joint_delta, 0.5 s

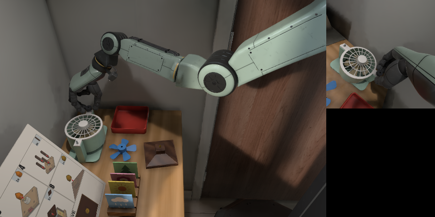R joints 27 39 58 22 -67 -39, 763 -245 863, 0 0 -100, 99 16 0, 24, tips 19 35 149, 30 78 150, 8 78 150, -14 49 79. Torso joints 661. Base. Camera 468 411 1426, 3 -76 -65, -100 -4 0

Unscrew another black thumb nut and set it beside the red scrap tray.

R500500500500500499489t501504500i500497499m500492500r500500500 B500500500
